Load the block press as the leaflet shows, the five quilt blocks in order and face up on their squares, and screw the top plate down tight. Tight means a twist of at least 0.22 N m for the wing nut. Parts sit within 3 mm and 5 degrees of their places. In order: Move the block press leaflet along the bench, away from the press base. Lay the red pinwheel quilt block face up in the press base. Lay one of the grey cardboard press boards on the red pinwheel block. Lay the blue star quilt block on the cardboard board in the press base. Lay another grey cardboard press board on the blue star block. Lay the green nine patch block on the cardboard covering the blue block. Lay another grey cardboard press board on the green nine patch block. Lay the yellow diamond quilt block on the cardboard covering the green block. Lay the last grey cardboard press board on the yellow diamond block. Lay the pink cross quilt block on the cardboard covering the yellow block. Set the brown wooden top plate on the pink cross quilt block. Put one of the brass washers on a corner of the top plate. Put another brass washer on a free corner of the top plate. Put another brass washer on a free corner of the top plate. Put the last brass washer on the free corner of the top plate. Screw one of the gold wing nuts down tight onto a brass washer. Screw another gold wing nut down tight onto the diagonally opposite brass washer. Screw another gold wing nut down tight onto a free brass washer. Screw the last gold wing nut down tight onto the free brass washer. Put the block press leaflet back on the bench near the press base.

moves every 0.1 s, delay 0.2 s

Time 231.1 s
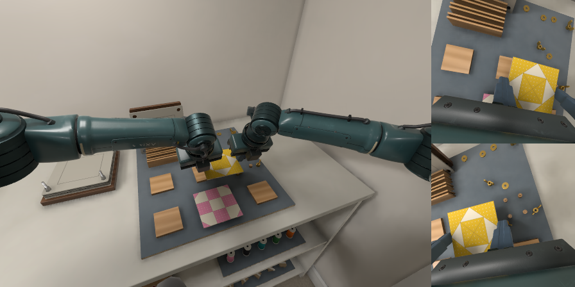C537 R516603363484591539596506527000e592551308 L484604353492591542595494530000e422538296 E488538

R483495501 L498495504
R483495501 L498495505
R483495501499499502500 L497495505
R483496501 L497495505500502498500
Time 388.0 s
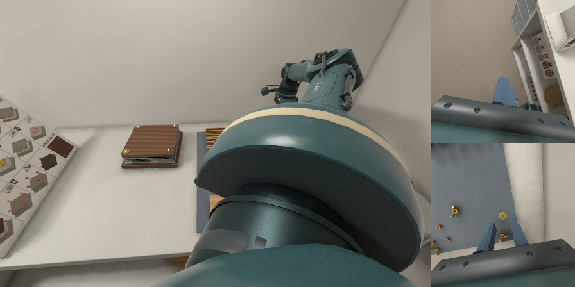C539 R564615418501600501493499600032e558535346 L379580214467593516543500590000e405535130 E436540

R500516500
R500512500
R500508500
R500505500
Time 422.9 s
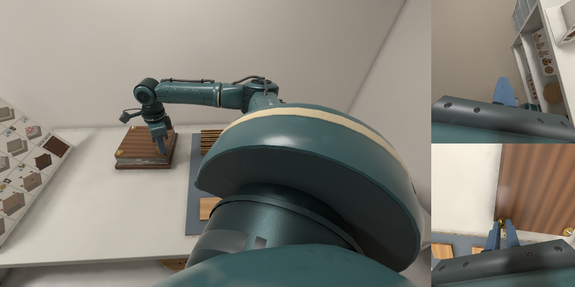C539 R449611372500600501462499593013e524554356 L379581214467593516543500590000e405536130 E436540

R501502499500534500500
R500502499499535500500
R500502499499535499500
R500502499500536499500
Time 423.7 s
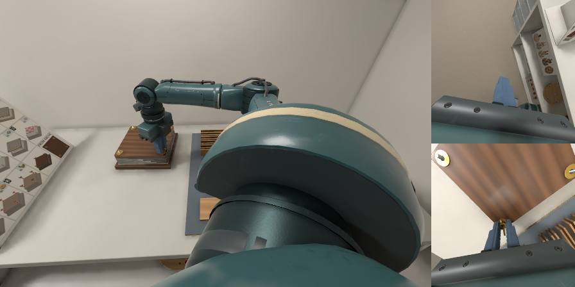C539 R450611373500600501550499587013e524555356 L379581214467593516543500590000e405536130 E436540

R500502500500536500500
R500502500500536500500
R500502500500535500500
R501502500500535500500
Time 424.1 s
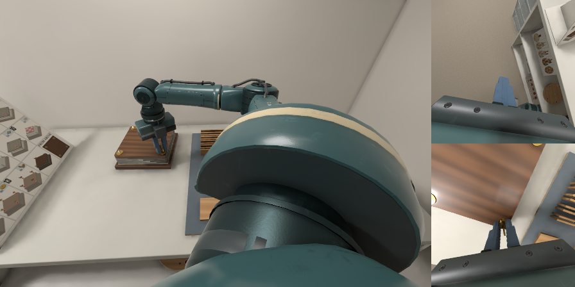C539 R450611372500600501587499550013e524556356 L379581214467593516543500590000e405536130 E436540

R501502500500536500500
R501502500499536500500
R500502500499536500500
R501502500500536499500
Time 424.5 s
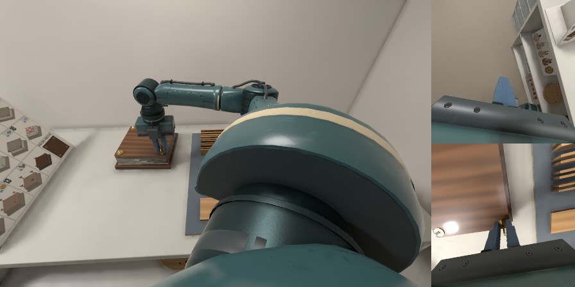C539 R451611372500600500600500501013e524556356 L379581214467593516543500590000e405536130 E436540

R501502500500536499500
R501502500500536500500
R501502500500536500500
R501503500500535499500
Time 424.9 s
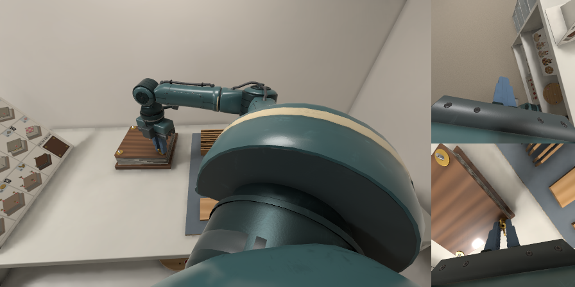C539 R451611371500600500587500450013e523557356 L379581214467593516543500590000e405536130 E436540

R501502500500535499500
R501502500499534500500
R501502500499523500500
hold
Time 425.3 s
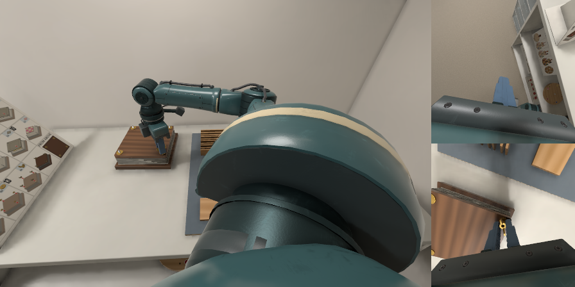C539 R450611371500600500551500414013e523558356 L379581214467593516543500590000e405536130 E436540

R501502500500502499500
hold
hold
hold
R502501500
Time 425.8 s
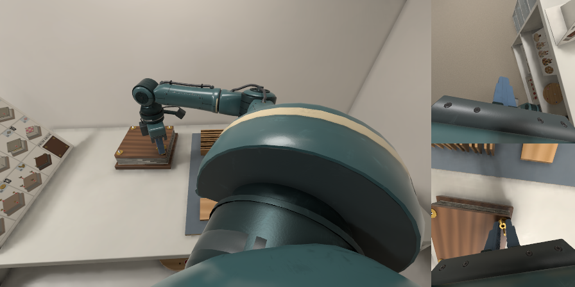C539 R450611371500600499538499408013e523559355 L379581214467593516543500590000e405536130 E436540

hold
R501500500
hold
hold
hold
hold
hold
R501499500
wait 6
R501499500500500500528
hold
hold
hold
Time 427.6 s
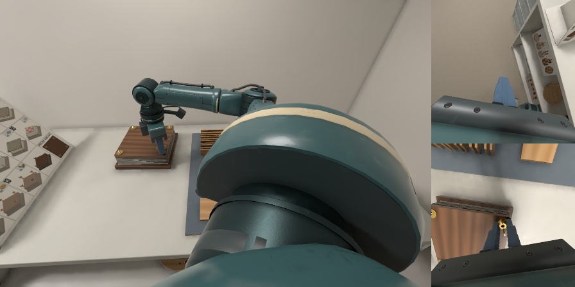C539 R450611371500600499538499408020e523559355 L379581214467593516543500590000e405536130 E436540

hold
hold
R500499500500488500500
R500499500500467500500
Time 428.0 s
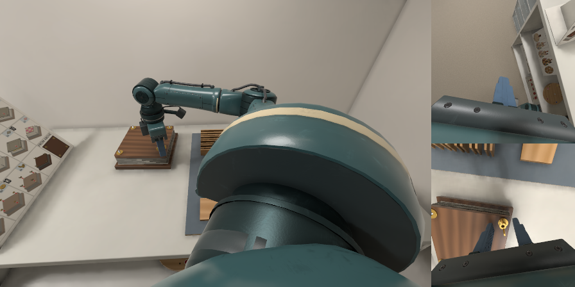C539 R450611371500600499538499408041e523559355 L379581214467593516543500590000e405536130 E436540

R500500500500453500500
R500500500500448500500
R500499500500448500500
R500499500500447500500
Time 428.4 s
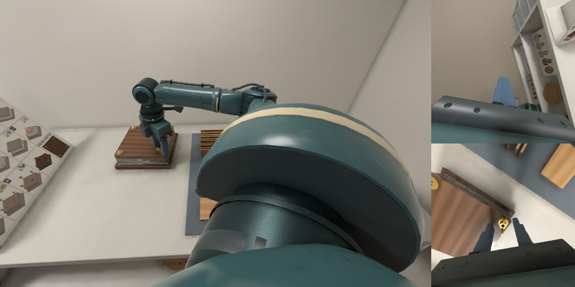C539 R451611371500600499578499438041e523558356 L379581214467593516543500590000e405536130 E436540

R500500500500447500500
R500500500500447500500e501495501
R500500501500447500500
R500500501500447500500
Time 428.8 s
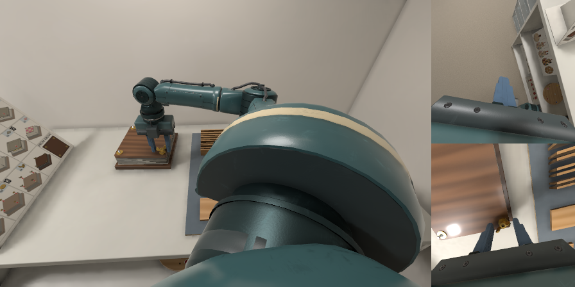C539 R450610372501600500599499511041e523558356 L379581214467593516543500590000e405536130 E436540

R500500500500447500500
R500500500500448500500
R500500500500448500500
R500500500500447500500
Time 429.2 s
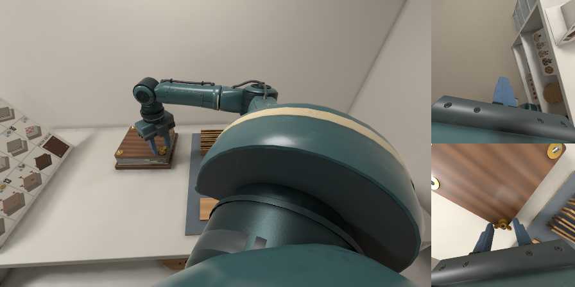C539 R450610373500600500562499578041e523556356 L379581214467593516543500590000e405536130 E436540

R500500500500447500500
R501500500500447500500
R501500500500459500500
R500500500500480500500
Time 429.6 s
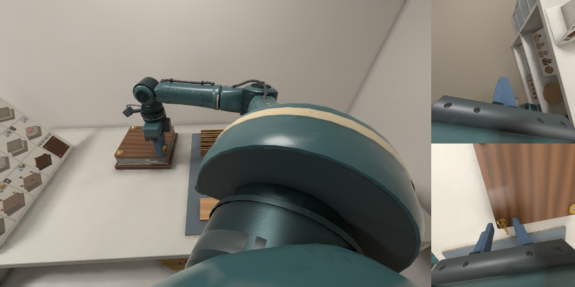C539 R449610373500600500489500599041e523556356 L379581214467593516543500590000e405536130 E436540

R500500500500495500500
hold
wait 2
R500500500500500500469
hold
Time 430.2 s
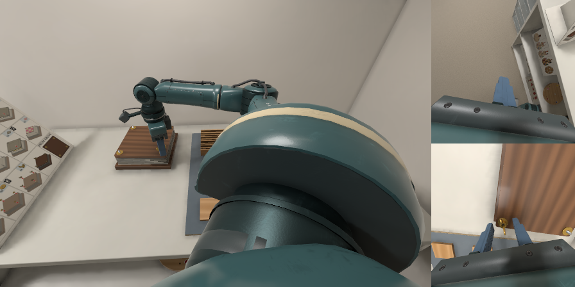C539 R449610372500600500462500592041e523556356 L379581214467593516543500590000e405536130 E436540

hold
hold
hold
hold
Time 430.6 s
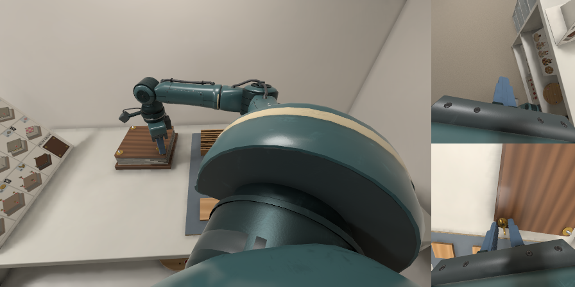C539 R449610372500600500462500592018e523556356 L379581214467593516543500590000e405536130 E436540

R500500500500512500500e500497501
R500500500500533500497
R500500500500547500497
R500500500500552500506
